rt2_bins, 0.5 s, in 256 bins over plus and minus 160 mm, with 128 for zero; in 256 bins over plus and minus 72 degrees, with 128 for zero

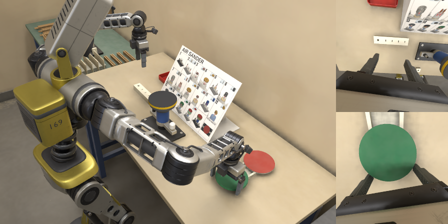R 339 -506 22, 0 0 -100, -1 -100 0, 110. L 486 150 221, 0 0 -100, -34 -94 0, 70. Base. Camera -330 -886 934, 55 57 -62, 72 -69 0

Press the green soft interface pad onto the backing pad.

0 128 128 128 128 128 128 14 128 128 128 128 128 128 93 128 128 128
